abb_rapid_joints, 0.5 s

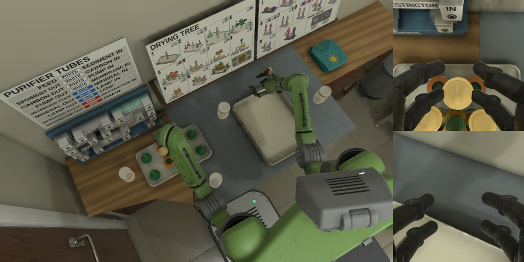R joints 21 -14 74 49 58 -96 75, 623 -282 120, 58 28 -76, 43 -90 -1, 52, tips 18 -34 146, 18 34 146, -18 34 146, -18 -34 146. L joints 5 -11 78 62 50 -131 133, 585 234 199, 43 0 -90, 0 -100 0, 30, tips 18 23 147, 18 -23 146, -18 -23 148, -18 23 147. Torso joints 735. Base. Camera 159 299 1397, 29 -15 -95, -47 -88 -1
T_ROB_R: MoveAbsJ [21.4,-13.9,74.4,48.8,58.0,-96.4,75.4], vmax, fine, tool0;
T_ROB_R: g_MoveTo 51.9;
T_ROB_R: Set_thumb [18.4,-34.1,146.4];
T_ROB_R: Set_index [18.4,33.9,146.3];
T_ROB_R: Set_middle [-18.4,33.6,146.3];
T_ROB_R: Set_ring [-18.4,-33.8,146.4];
T_ROB_L: MoveAbsJ [5.2,-10.8,77.8,62.0,49.6,-130.7,133.2], vmax, fine, tool0;
T_ROB_L: g_MoveTo 29.7;
T_ROB_L: Set_thumb [18.4,23.0,146.8];
T_ROB_L: Set_index [18.4,-22.7,146.2];
T_ROB_L: Set_middle [-18.4,-23.5,147.5];
T_ROB_L: Set_ring [-18.4,22.6,146.7];
Set_torso [734.9];
Set_base [0.0,0.0,0.0];

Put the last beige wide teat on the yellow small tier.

T_ROB_R: MoveAbsJ [28.4,8.6,56.0,35.4,51.2,-78.2,68.4], vmax, fine, tool0;
T_ROB_R: g_MoveTo 52.3;
T_ROB_R: Set_thumb [18.4,-34.4,146.4];
T_ROB_R: Set_index [18.4,34.3,146.3];
T_ROB_R: Set_middle [-18.4,33.2,146.0];
T_ROB_R: Set_ring [-18.4,-34.0,146.4];
T_ROB_L: MoveAbsJ [5.2,-10.9,77.9,62.1,49.7,-130.8,133.3], vmax, fine, tool0;
T_ROB_L: g_MoveTo 29.9;
T_ROB_L: Set_thumb [18.4,22.4,146.1];
T_ROB_L: Set_index [18.4,-23.0,146.2];
T_ROB_L: Set_middle [-18.4,-10.5,143.5];
T_ROB_L: Set_ring [-18.4,11.8,143.6];
Set_base [0.0,-0.2,0.0];
